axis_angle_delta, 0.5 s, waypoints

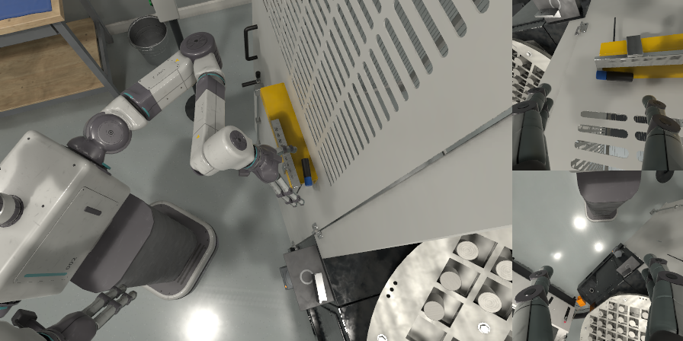R 329 -70 655, 0 0 -100, 0 100 0, 126, tips 0 -75 146, 12 74 147, -12 74 147. L 487 409 465, 62 29 -73, -50 86 -8, 126, tips 0 75 145, 12 -74 147, -12 -74 147. Camera 519 156 1270, -15 26 -96, 87 49 -1

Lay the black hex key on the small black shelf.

right position: 0.0 0.0 0.0
left position: -1.3 2.2 0.1; rotation: 0.46 0.63 0.63 6.4; thumb: 0.0 0.0 0.0; index: 0.0 0.0 0.0; middle: 0.0 0.0 0.0
